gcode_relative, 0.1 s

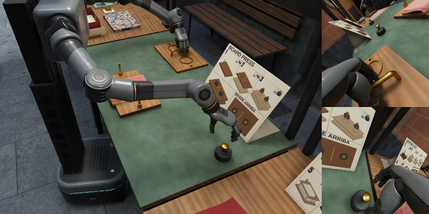R 682 -506 138, 0 0 -100, 95 -33 0, 64, tips 16 7 124, 27 87 125, 6 87 125, -16 87 121. L 645 339 51, 0 -1 -100, -32 95 0, 24, tips 17 -25 124, 25 -65 125, 6 -66 125, -14 -66 121. Base. Camera 367 -1217 899, 7 76 -65, 99 -10 -1

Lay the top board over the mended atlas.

T1 G91 G1 X0.0 Y0.0 Z0.0 A0.0 B0.0 C0.0 S63.5
T2 G91 G1 X0.0 Y0.0 Z0.0 A0.0 B0.0 C0.0 S14.7
T2 M100 (thumb) 0.0 -1.3 0.0
T2 M100 (index) -0.2 1.8 0.0
T2 M100 (middle) 0.0 1.6 0.0
T2 M100 (ring) 0.1 1.6 0.0
